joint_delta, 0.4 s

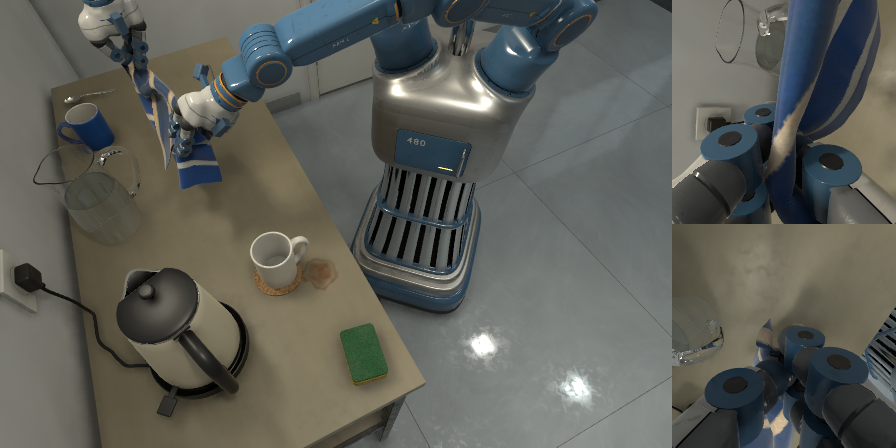R joints 6 47 -84 57 42 89 138, 402 -590 1094, 0 0 -100, -89 45 0, 0, tips 0 -3 115, 21 5 118, -20 7 119. L joints -43 72 7 50 -11 24 11, 538 -402 1058, 39 -68 -62, -63 30 -72, 0, tips 0 3 116, 20 -5 118, -20 -3 117. Torso joints 166. Camera 951 52 1584, -51 -22 -83, -33 94 -4

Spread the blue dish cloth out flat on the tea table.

R481528488519524484512500t500505497i494497499m505495498 L520550494501506466505500t500489491i495511494m505508496
